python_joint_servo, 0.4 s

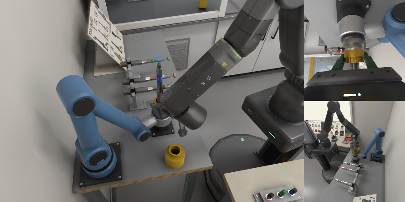R joints 4 45 88 111 -59 -56, 542 -190 162, 11 -81 -57, 99 13 0, 58. Torso joints 500. Camera 728 300 758, -20 -64 -75, -93 36 -6
arm.servo_j([0.067, 0.789, 1.538, 1.932, -1.036, -0.977])
arm.gripper.move(0.058)
torso.move(0.500)

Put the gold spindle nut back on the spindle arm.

arm.servo_j([0.069, 0.819, 1.473, 2.018, -1.128, -0.969])
arm.gripper.move(0.070)
